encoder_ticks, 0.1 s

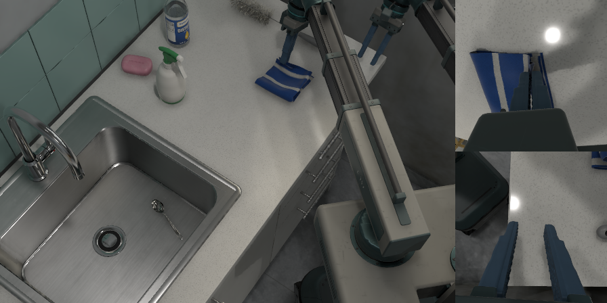R joints -10 113 128 28 -106 62, 600 36 962, -35 40 -85, 75 67 1, 30. L joints 3 128 136 -16 -106 36, 645 258 944, -29 25 -92, 60 -71 -38, 2. Torso joints 676. Camera -434 613 2436, 48 -9 -87, -17 -99 1
1934,113,128,2366,844,2755,30,2077,128,136,1870,839,2460,2,676

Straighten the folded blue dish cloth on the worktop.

1934,113,128,2366,844,2754,30,2096,122,130,1928,881,2450,0,676
